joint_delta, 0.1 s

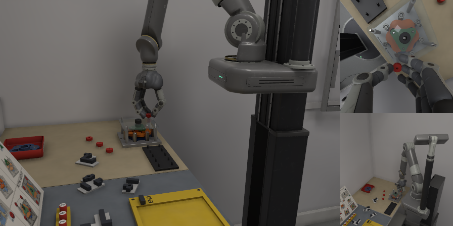R joints 33 32 -1 134 -1 16 -13, 366 -208 97, 0 0 -100, 88 -47 0, 19, tips 0 -19 175, 30 14 176, 0 23 178, -30 15 176. Torso joints 873. Base. Camera 500 1081 467, -16 -95 -28, -99 16 2

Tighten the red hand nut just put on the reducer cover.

R449503446498614506667485t500509497i500500500m500490498r500499500 B500500500
